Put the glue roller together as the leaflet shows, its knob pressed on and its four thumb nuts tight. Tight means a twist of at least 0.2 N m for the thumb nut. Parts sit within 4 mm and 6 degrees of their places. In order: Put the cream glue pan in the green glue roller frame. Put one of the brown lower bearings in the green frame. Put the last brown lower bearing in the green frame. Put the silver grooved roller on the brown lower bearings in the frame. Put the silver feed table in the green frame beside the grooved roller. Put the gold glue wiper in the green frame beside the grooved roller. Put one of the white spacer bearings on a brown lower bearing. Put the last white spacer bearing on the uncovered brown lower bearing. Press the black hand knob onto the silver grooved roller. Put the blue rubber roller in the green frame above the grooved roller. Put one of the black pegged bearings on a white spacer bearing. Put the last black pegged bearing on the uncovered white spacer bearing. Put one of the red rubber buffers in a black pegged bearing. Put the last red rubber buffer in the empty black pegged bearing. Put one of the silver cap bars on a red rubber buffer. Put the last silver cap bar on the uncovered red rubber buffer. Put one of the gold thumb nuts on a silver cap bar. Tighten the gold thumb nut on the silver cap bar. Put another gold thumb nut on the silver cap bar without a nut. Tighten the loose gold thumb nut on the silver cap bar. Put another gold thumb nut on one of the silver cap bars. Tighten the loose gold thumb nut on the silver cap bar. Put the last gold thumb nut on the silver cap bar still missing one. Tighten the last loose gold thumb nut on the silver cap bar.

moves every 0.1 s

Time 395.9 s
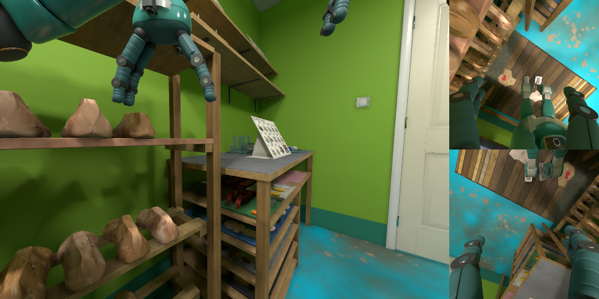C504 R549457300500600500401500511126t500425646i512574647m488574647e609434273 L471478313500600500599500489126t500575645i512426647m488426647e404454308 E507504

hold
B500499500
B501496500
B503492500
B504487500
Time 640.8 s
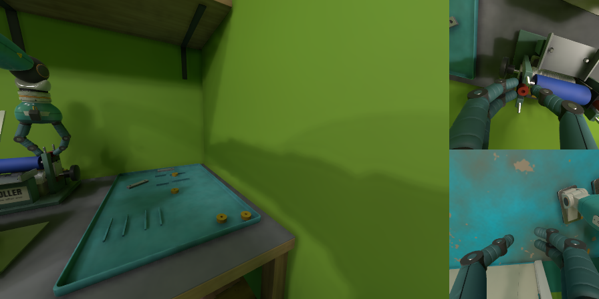C511 R521672135500600500458500591033t500474646i512524647m488524647e538541129 L354520367491599508424498435023t500521646i512482646m488480647e377440293 E546511

Li500498500
hold
Li500499500
L500499500500501500500
L500491500500503500500
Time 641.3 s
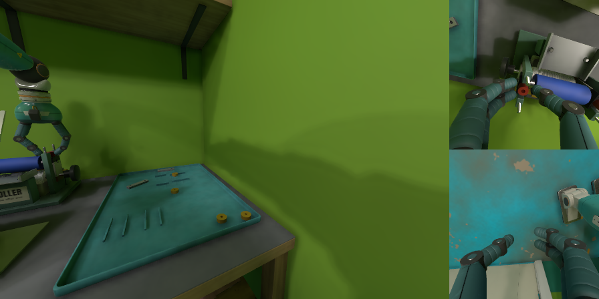C511 R521672134500600500458500591033t500474646i512524647m488524647e538541129 L354519367492599508424498436025t500522646i512480647m488480647e377440293 E546511

L501482501500506501500
L505479504500510501500
L512482508499516501500
L515489511498528502500
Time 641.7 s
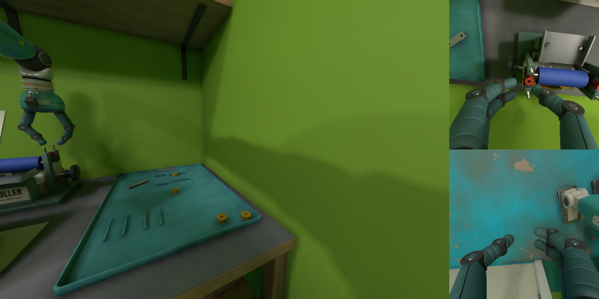C511 R521672135500600500458500591033t500474646i512524647m488524647e538541130 L358511369491599509412497452025t500522646i512480647m488480647e378438292 E546511

L517496513497539504500e501506507
L520499514497543504500e501508508
L524500515497544504500e503506510
L528501518497544504500e505505515
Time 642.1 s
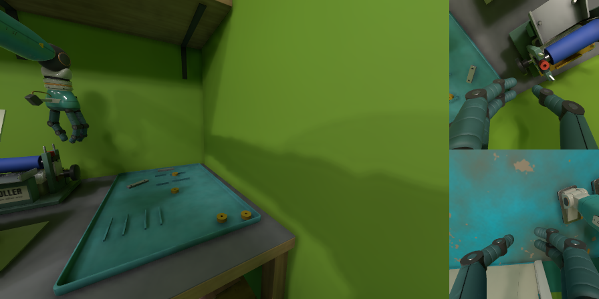C511 R521672135500600500458500591033t500474646i512524647m488524647e539540129 L367511375491599509402490515025t500522646i512480647m488480647e378440296 E546511

L533504522497544504500e508506519
L534507523497544504500e510506521
L533509521497544505500e511506521
L529509518497544505500e510505518
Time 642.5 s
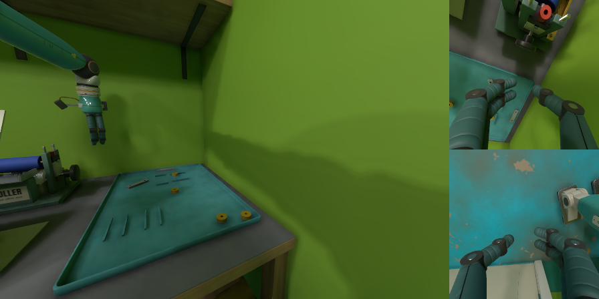C511 R521672134500600500458500591033t500474646i512524647m488524647e539541129 L381514385491599510433486573025t500522646i512480647m488480647e382443304 E546511

L524510514497544504500e509505515
L519509512497545504500e507504511
L516509510497545505500
L516510510498544505500
